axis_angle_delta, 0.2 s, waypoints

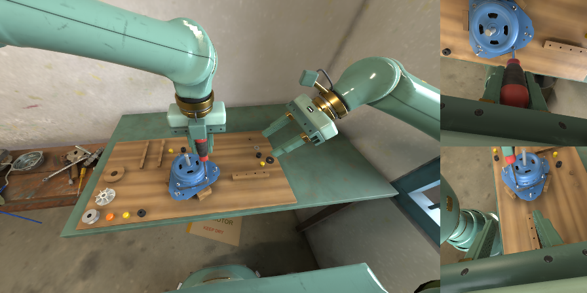R 401 -168 248, -1 71 -71, 100 1 0, 58. L 411 10 235, 0 0 -100, -3 -100 0, 29. Base. Camera 163 -9 521, 65 -7 -75, -11 -99 0

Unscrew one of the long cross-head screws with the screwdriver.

right position: 0.1 0.0 -0.1; rotation: -0.77 0.52 -0.37 0.1
left position: 0.0 0.2 0.0; rotation: 0.01 0.00 -1.00 30.0; gripper: 0.0
base: 0.0 0.0 0.0
